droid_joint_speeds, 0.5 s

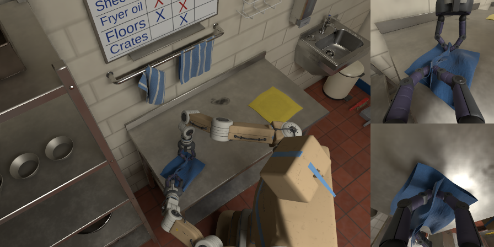R joints 102 -13 131 64 69 19 36, 482 -256 899, -2 21 -98, -100 -6 0, 1, tips 0 -6 145, 0 12 145. L joints 64 -7 -61 31 -46 16 119, 519 -127 929, 16 -88 -44, -98 -18 0, 0, tips 0 7 147, 0 -9 149. Torso joints 526. Camera 298 440 2299, 14 -55 -83, -98 -20 -3

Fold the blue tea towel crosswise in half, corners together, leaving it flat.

[-0.04, 0.04, -0.02, -0.16, 0.07, 0.08, -0.14, 1.00, 0.000, 0.000, 0.000, 0.000, 0.000, 0.000, 0.01, -0.03, -0.03, -0.07, 0.01, 0.05, -0.02, 1.00, 0.000, 0.000, 0.000, 0.000, 0.000, 0.000, 0.000]
